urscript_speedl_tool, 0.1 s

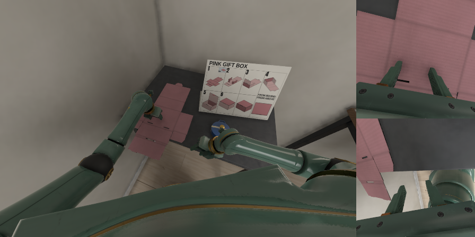R 93 570 198, -44 89 15, 84 47 -29, 45. L -134 578 412, 11 95 29, 94 0 -33, 60. Base. Camera 1461, 0 82 57, 100 0 0

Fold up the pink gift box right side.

speedl(in_tool([0.000, 0.000, 0.000, 0.00, 0.00, 0.00]), a=5) # right
rq_move(151) # right
speedl(in_tool([-0.008, 0.002, 0.016, 0.00, 0.00, 0.00]), a=5) # left
rq_move(116) # left
set_base([0.000, 0.000, 0.00])
